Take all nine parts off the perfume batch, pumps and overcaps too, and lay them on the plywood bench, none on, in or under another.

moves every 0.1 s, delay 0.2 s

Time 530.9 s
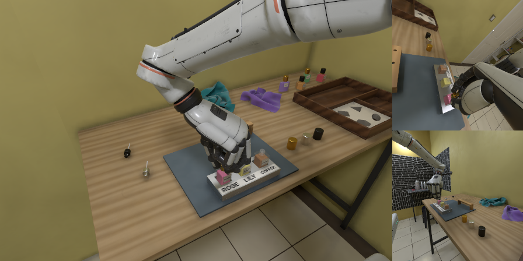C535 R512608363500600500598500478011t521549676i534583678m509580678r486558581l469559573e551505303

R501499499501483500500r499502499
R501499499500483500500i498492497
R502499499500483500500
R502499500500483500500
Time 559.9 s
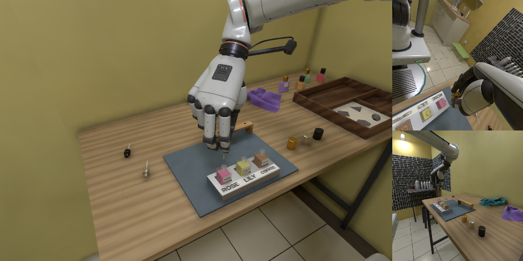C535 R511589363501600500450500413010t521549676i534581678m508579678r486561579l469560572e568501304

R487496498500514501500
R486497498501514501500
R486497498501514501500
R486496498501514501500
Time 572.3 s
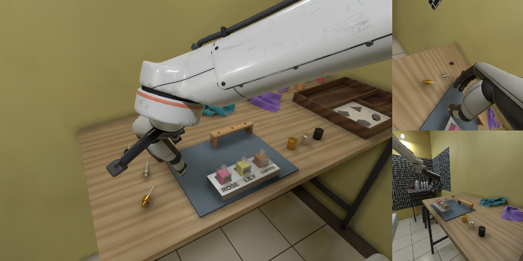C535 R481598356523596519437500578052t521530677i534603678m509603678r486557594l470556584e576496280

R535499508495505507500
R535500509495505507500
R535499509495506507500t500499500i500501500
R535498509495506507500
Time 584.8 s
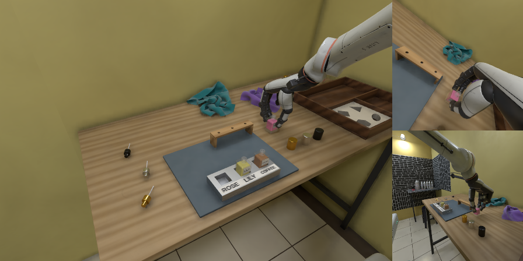C535 R564617427500600499453500588029t521541676i534592678m509592678r486561579l469559572e582502310

R500500499
hold
R501501500
R501501500
R500501499
R500500499
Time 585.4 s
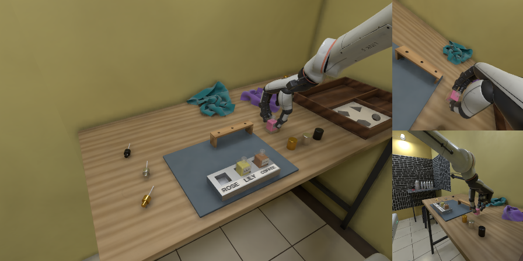C535 R564617427500600499453500588029t521541676i534592678m509592678r486561579l469559572e582502310

R500500499
R500501500
R500501499
R500500499
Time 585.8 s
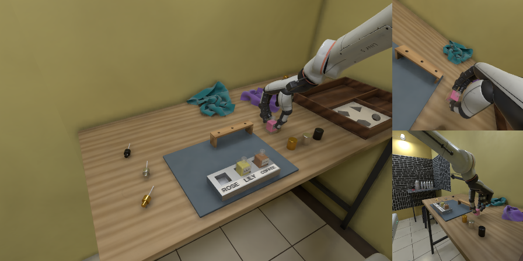C535 R564618427500600499453500588029t521541676i534592678m509592678r486561579l469559572e582502311

R501500499
hold
R500501499
R500501500
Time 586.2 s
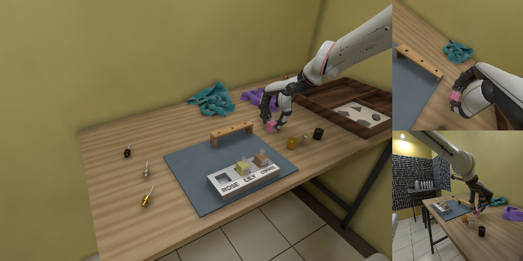C535 R564619427500600499453500588029t521541676i534592678m509592678r486561579l469559572e582502311

R500501499
R500499499
hold
R500499499
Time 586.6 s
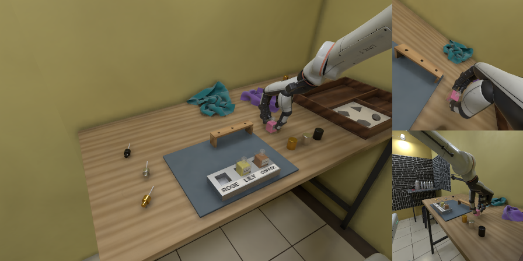C535 R564619428500600499453500588029t521541676i534591678m509592678r486561579l469559572e582502311

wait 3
Rt501507498i500497499m500497499
Rt500501500i500499500m500499500
Rt500499500i500501500m500501500
Rt500499500i500502500m500502500
Rt500498500i500502500m500502500
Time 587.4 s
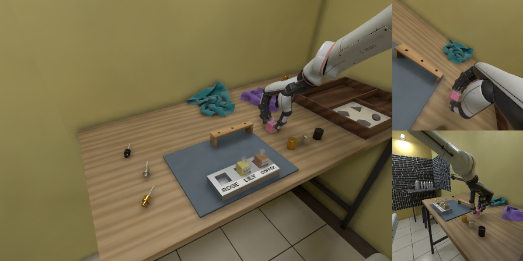C535 R564619428500600499453500588031t521540676i534592678m509593678r486561579l469559572e582502311

Rt500498500i500503500m500503500
Rt500493500i500508500m500507500r500498503l501498503
Rt500492500i500509500m500508500r500499505l501496504
Rr500497509l501498507
Ri500502500r500498507l500499505
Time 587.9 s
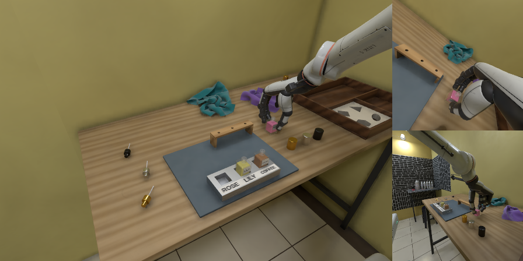C535 R564619428500600499453500588046t521533676i534601678m509601678r486560582l469557575e582502311

Rr499501505
Rr500500503l500500502
Rr500500503l501500502
Rl501500502
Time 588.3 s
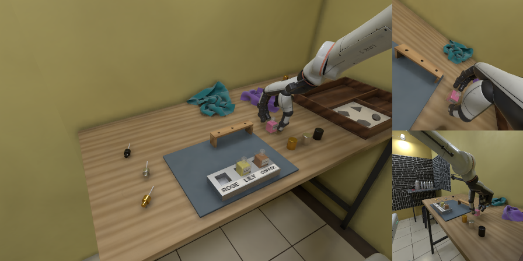C535 R564619428500600499453500588051t521530676i534603678m509603678r486559590l469556580e582502311

Rr500499502l501500503
hold
Rr500499501
R500497499
R501491499
R501483499
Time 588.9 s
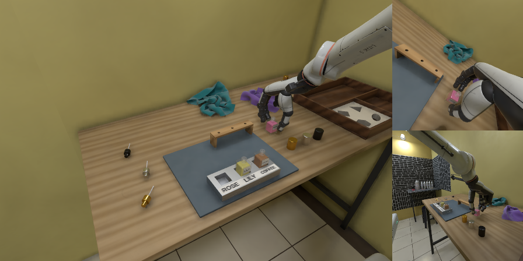C535 R564619428500600499453500588051t521530676i534603678m509603678r486557593l470556584e582502311

R500475499
R500472498
R501470499
R500473498
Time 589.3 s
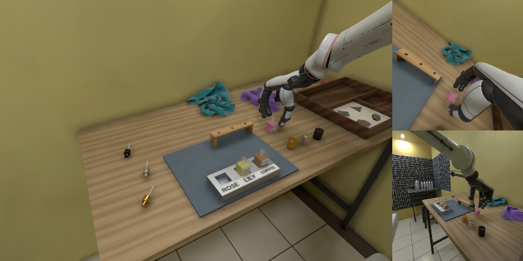C535 R564613428500600500453500588051t521530676i534603678m509603678r486557593l470556584e582501308

R497476494
R493484487
R488490481
R485495476
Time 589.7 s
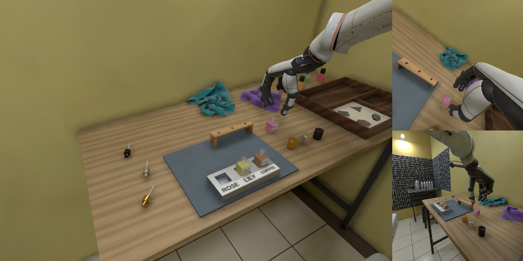C535 R563601426500600500453500589051t521530676i534603678m509603678r486557593l470556584e582499303

R485497474500499500500
R485498474
R484498474
R484498474
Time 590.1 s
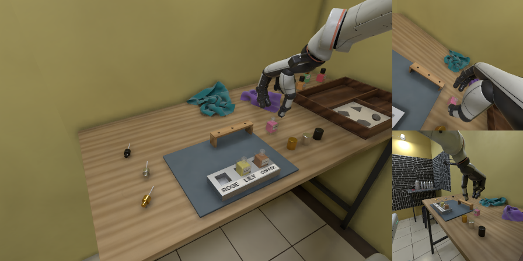C535 R557598417500600500453500588051t521530676i534603678m509603678r486557593l470556584e581497293

R485498474
R485498474
R486498474
R486499474
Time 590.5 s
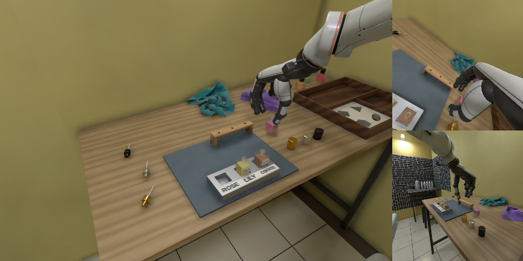C535 R550598406500600500453500588051t521530676i534603678m509603678r486557593l470556584e581496283

R484499474
R484499475
R483499475
R484499475
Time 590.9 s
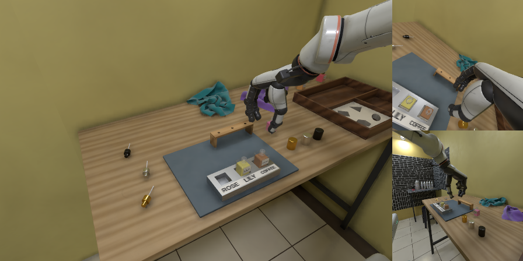C535 R543597395500600501453500588051t521530676i534603678m509603678r486557593l470556584e582496273

R485499474
R485498474
R485498474
R485500475499499501500
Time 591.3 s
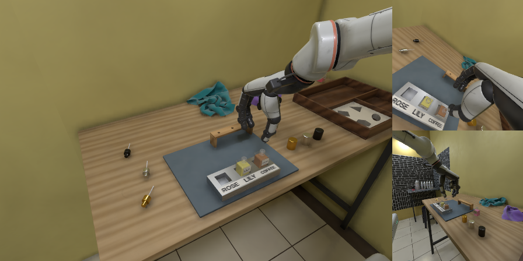C535 R536597384500600501453500588051t521530676i534603678m509603678r486557593l470556584e586496264

R486502477
R489507481
R494515488
R497520495
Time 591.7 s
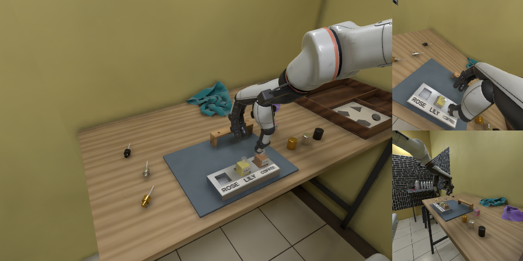C535 R529597373500600501452499588051t521530676i534603678m509603678r486557593l470556584e591498257

R499518498
R500511499
R500505499
R500501500
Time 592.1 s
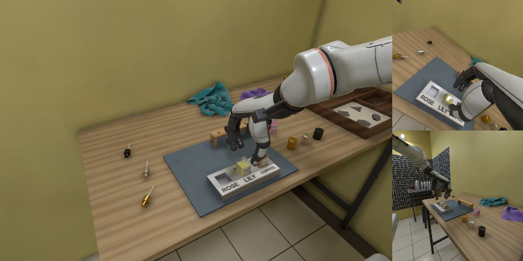C535 R527605370500600500452500588051t521530676i534603678m509603678r486557593l470556584e591498259

hold
hold
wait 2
R501500501
hold
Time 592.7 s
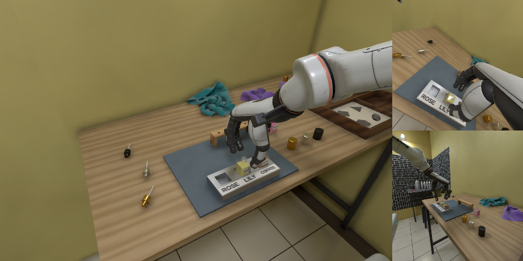C535 R527606370499600500452500588051t521530676i534603678m509603678r486557593l470556584e591498259

hold
hold
R500503500
R500506500i500498500m500499500
R500510500t500501500i500499500
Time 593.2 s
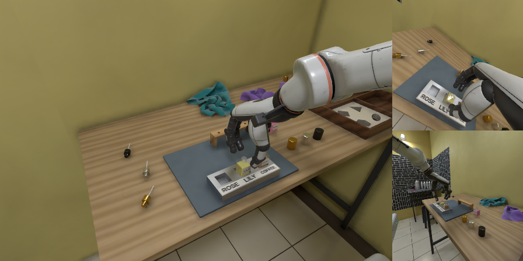C535 R527606370499600500452500588051t521530676i534603678m509603678r486557593l470556584e590498259

R500512501t501500500i500499500
R500514501t501504499i500497499m500498499r500500499l500500499
R501513500500500499500t500501500i500499500m500499500r500500501l500500501
R501510500r500500501l500500501
